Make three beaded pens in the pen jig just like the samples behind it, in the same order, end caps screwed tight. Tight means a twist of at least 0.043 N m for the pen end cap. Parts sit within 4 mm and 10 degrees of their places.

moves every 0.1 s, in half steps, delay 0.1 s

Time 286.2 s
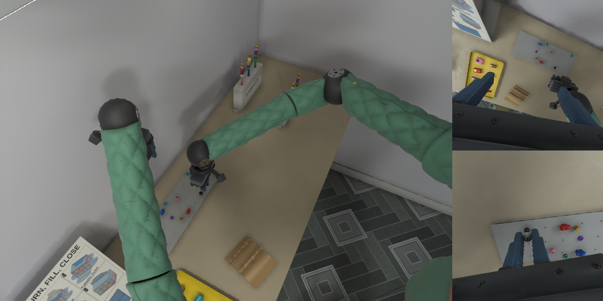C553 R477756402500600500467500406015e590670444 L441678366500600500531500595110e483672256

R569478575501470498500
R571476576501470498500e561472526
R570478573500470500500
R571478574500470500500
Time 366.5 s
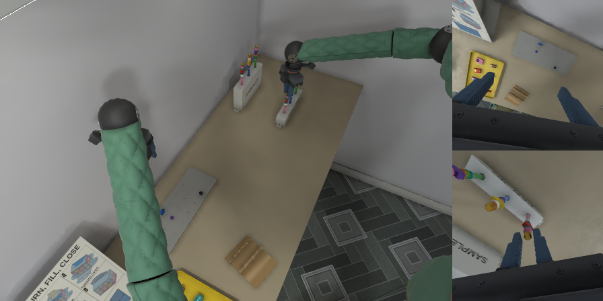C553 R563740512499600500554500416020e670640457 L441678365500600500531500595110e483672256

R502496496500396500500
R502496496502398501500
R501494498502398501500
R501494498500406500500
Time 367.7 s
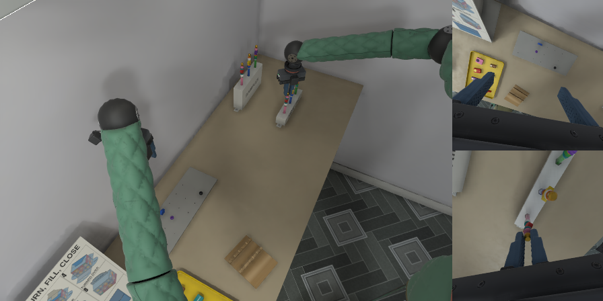C553 R562740512499600500597501525012e670641457 L441678366500600500531500595110e483672256

R502494496500544500500
R502496496500582500500e477506506
R502496496500598500500
R501494498500602500500
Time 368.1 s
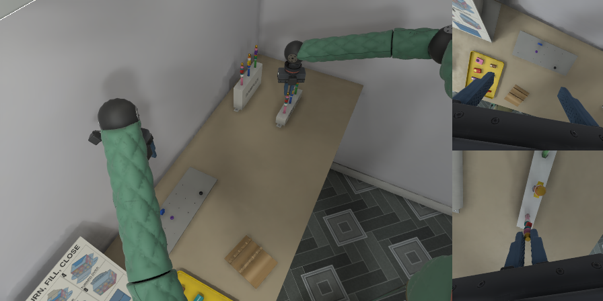C553 R563740512499600500600501493011e670640457 L441678366500600500531500595110e483672256

R502496496500604500500
R502496496500602500500
R502496496500604500500
R502496496500604500500
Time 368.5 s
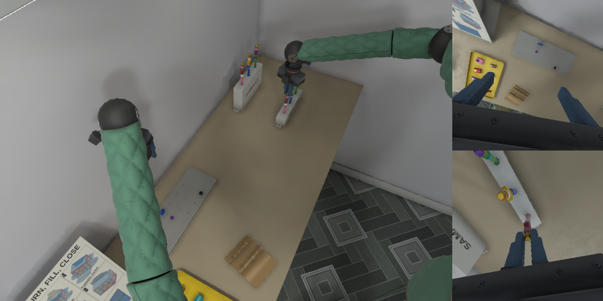C553 R562740512499600500566500425011e670640457 L441678365500600500531500595110e483672256

R501496498500604500500
R501496498500602500500
R501496498500602500500
R502496496502604501500
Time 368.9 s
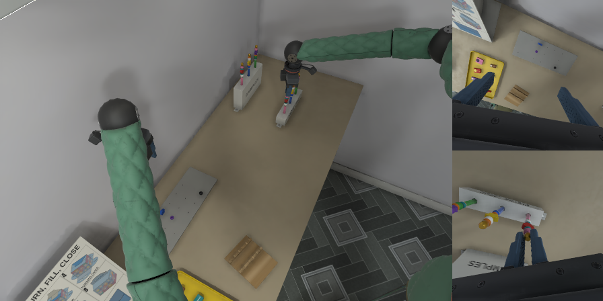C553 R562740512500600500494500400011e670640457 L441678365500600500531500595110e483672256

R502496496502602501500
R501496498500604500500e474508506
R501496498500604500500
R501496498500602500500
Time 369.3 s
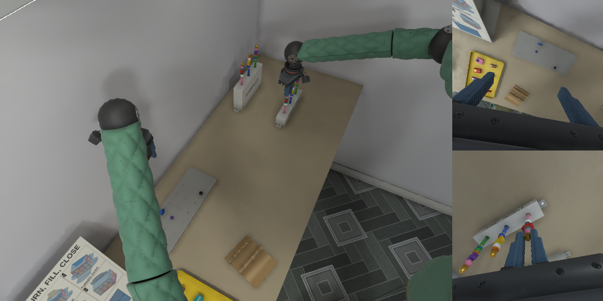C553 R562740512500600500424500435011e670640457 L441678365500600500531500595110e483672256

R504496497500604500500
R502494496500604500500
R502496496502602501500
R502496496502602501500
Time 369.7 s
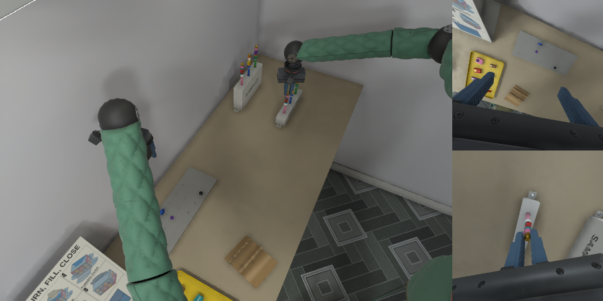C553 R562740512501600500400501508011e670640457 L441678366500600500531500595110e483672256

R501496498499602502500
R501494498499604502500
R502496496500604500500
R502496496500602500500
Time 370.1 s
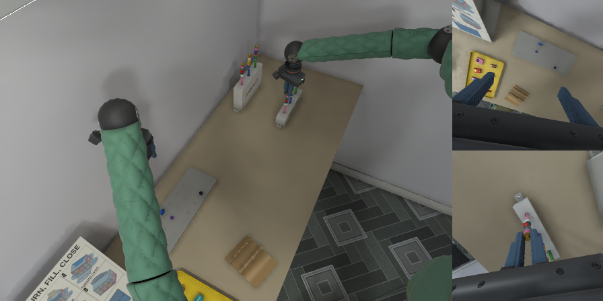C553 R563740512500600499435500576011e670640457 L441678365500600500531500595110e483672256

R501494498500604500500
R501494498500596500500e477508506
R502496496502560501500
hold
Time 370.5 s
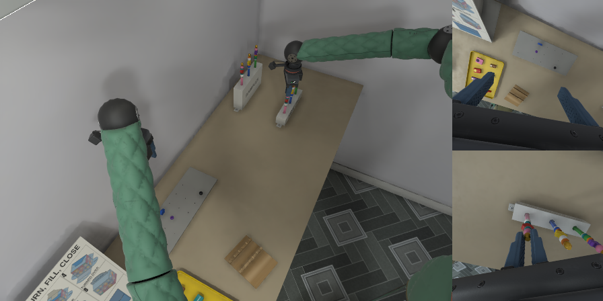C553 R563740512500600499506501600011e670640457 L441678366500600500531500595110e483672256

hold
R501494498500500500500
R501494498500500500515
R501494498500500500508
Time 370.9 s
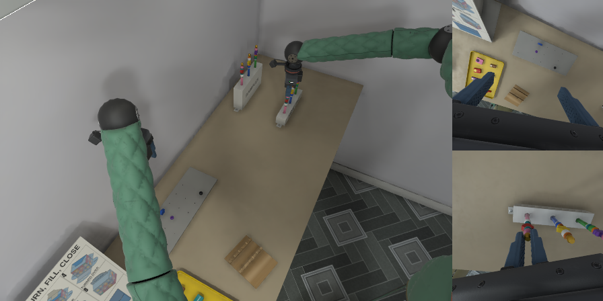C553 R563740512499600500514500599011e670640457 L441678365500600500531500595110e483672256

hold
hold
hold
R502496496
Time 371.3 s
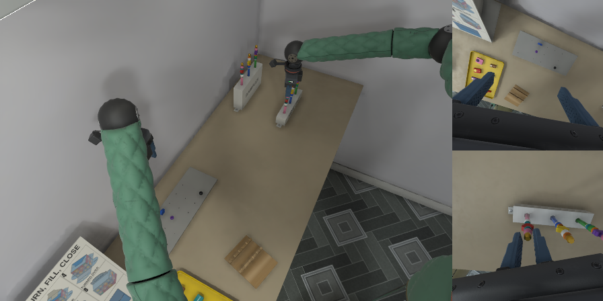C553 R563740512499600500514501599019e670640457 L441678366500600500531500595110e483672256

R502496496500492500500
R502496496501456498500
R501496498501418498500
R501496498500400500500
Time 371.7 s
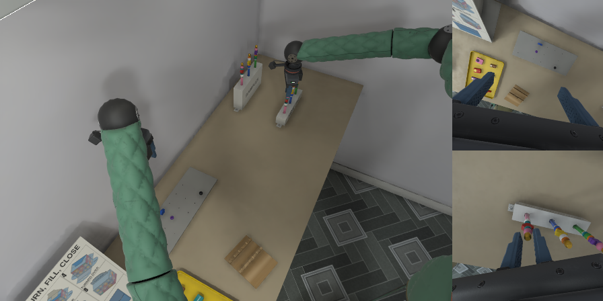C553 R562740512500600500492500600019e670640457 L441678365500600500531500595110e483672256

R502496496500396500500
R502496496500396500500
R502494496500396500500
R502496496500398500500
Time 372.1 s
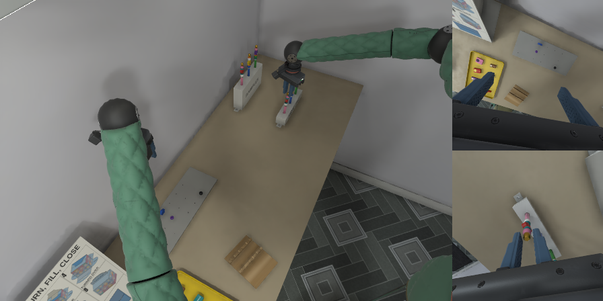C553 R562740512500600500424500565019e670640457 L441678366500600500531500595110e483672256

R504496497500398500500
R501496498500398500500
R501494498500396500500e477508506
R502496496500396500500
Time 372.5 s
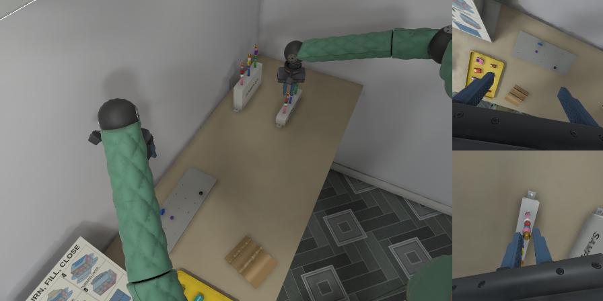C553 R562740512500600500400500492019e670640457 L441678365500600500531500595110e483672256

R501494498502398501500
R502496496500398500500
R501494498500396500500
R504498497500396500500
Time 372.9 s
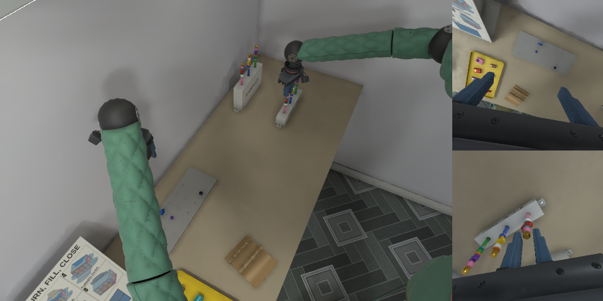C553 R562740512500600500435500424019e670640457 L441678365500600500531500595110e483672256

R504498497500396500500
R501496498502398501500
R500496496502396501500
R502496496501398498500
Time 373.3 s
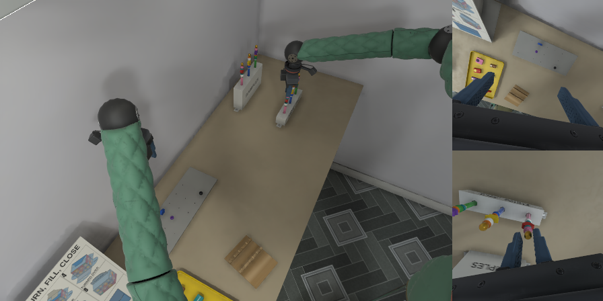C553 R562740512499600500509500400019e670640457 L441678366500600500531500595110e483672256

R501494498501398498500e474508506
R501494498500396500500
R501494498500398500500
R505498496500398500500
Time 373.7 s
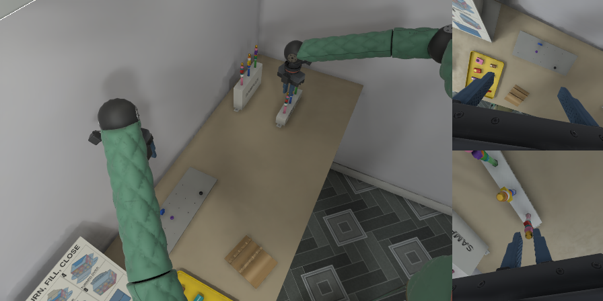C553 R562740512500600500576500435019e670640457 L440678365500600500531500595110e483672256

R502496496502396501500
R501494498502398501500
R502496496500402500500
R502496496500440500500
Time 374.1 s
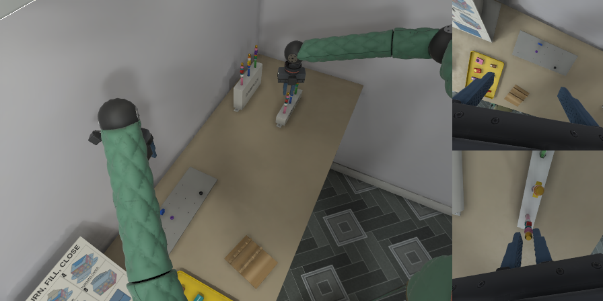C553 R563740512499600500600501508019e670640457 L441678365500600500531500595110e483672256

hold
hold
R501496498500500500489
hold
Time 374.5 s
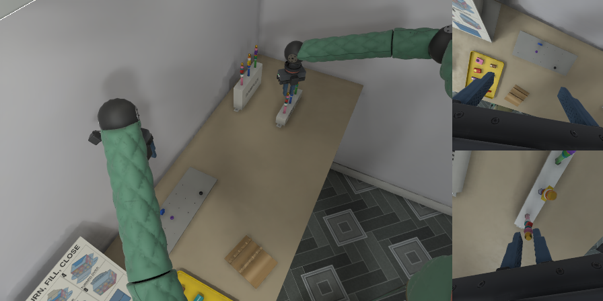C553 R563740512499600500597501525019e670640457 L440678366500600500531500595110e483672256

hold
hold
R502494496500508500500
R502494496500544500497
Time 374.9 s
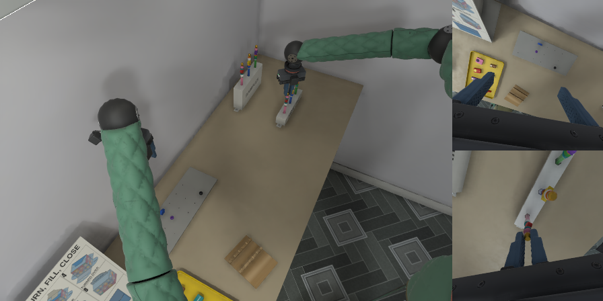C553 R563740512500600500597501524011e670640457 L441678366500600500531500595110e483672256

R502496496500582500497
R502496496500598500497
R502496496500604500497
R502496496500604500497
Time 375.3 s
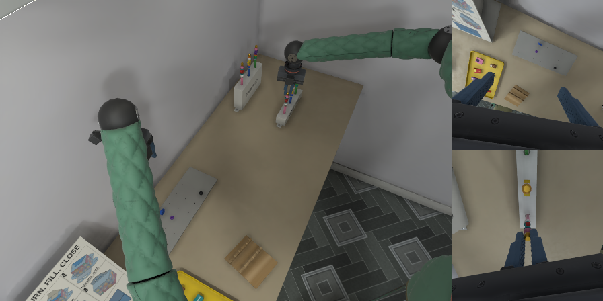C553 R563740512499600500594500465011e670640457 L441678366500600500531500595110e483672256

R501496498500604500497e474508506
R501496498500602500497
R501494498500606500497
R502496496500602500505
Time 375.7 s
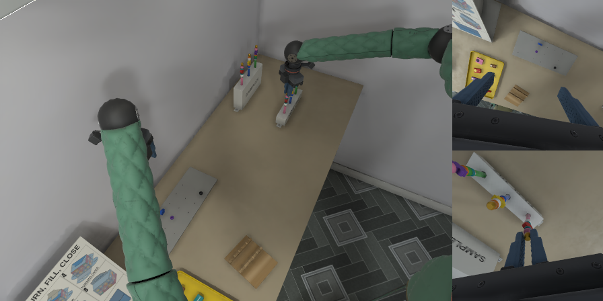C553 R562740512500600500541500409011e670640457 L440678365500600500531500595110e483672256

R502496496500602500500
R502496496500602500500
R504496497500602500500
R501496498500602500500
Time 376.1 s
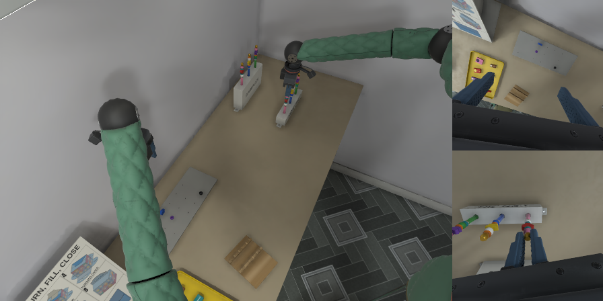C553 R562740512500600500464500407011e670640457 L441678365500600500531500595110e483672256

R501496498500604500500
R502496496500604500500
R502494496502602501500
R501494498502604501500
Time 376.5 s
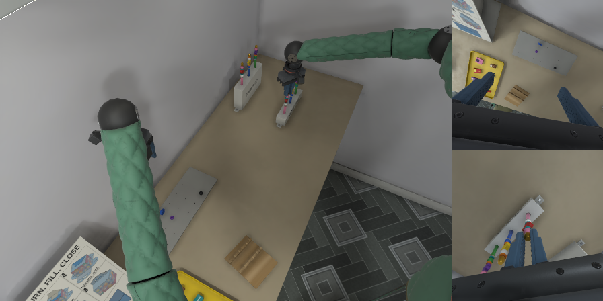C553 R563740512500600500409500460011e670640457 L440678366500600500531500595110e483672256

R501496498500602500500e474508506
R502496496500602500500
R501494498500604500500
R502496496500604500500
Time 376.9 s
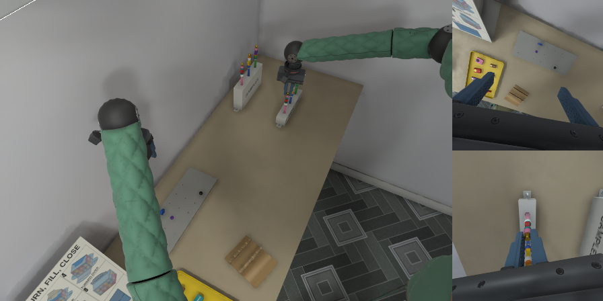C553 R563740512500600500407500537011e670640457 L441678365500600500531500595110e483672256

R502496496500602500500
R502496496502602501500
R502496496502602501500
R501496498500602500500
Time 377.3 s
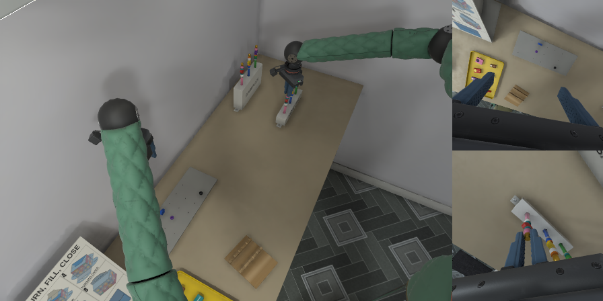C553 R563740512500600500460500592011e670640457 L441678366500600500531500595110e483672256

R501494498500594500500
R502496496502558501500
hold
hold
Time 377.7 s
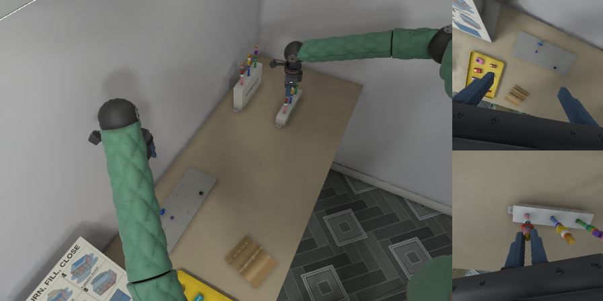C553 R563740512500600500514500599011e670640457 L440678366500600500531500595110e483672256

R501494498500500500500
R501494498500500500515
R501494498500500500509
hold
hold
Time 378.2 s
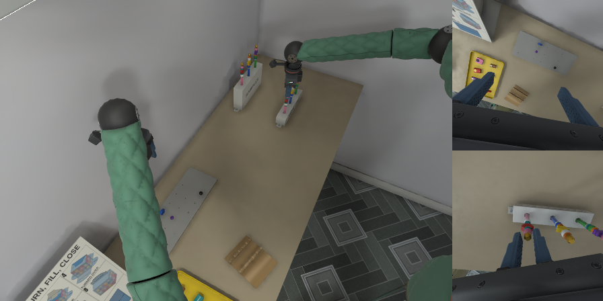C553 R563740512500600500514500599027e670640457 L440678366500600500531500595110e483672256

hold
hold
R502494496500494500500
R502494496500456500500
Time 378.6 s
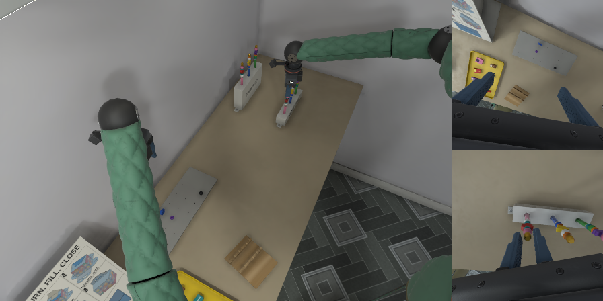C553 R563740512500600500514500599020e670640457 L441678365500600500531500595110e483672256

R501496498500418500500
R501496498500402500500
R502496496500396500500
R502496496502396501500
